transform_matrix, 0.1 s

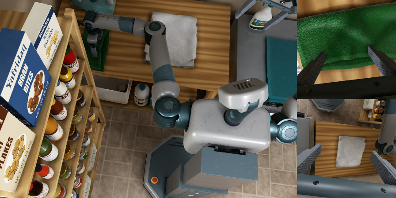R 439 -44 1455, 0 31 -95, 0 95 31, 128. L 553 661 896, 0 0 -100, 100 3 0, 110. Camera -327 325 2403, 37 0 -93, 12 -99 5
right matrix: -1.000 -0.001 -0.001 0.439 -0.001 0.950 0.311 -0.044 0.000 0.311 -0.950 1.455; gripper: 0.128
left matrix: -0.027 1.000 0.000 0.553 1.000 0.027 -0.002 0.661 -0.002 0.000 -1.000 0.896; gripper: 0.110

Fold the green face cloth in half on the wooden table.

right matrix: -1.000 -0.001 -0.001 0.439 -0.001 0.950 0.312 -0.044 0.001 0.312 -0.950 1.455
left matrix: -0.033 0.999 -0.002 0.553 0.999 0.033 -0.001 0.657 0.000 -0.002 -1.000 0.878
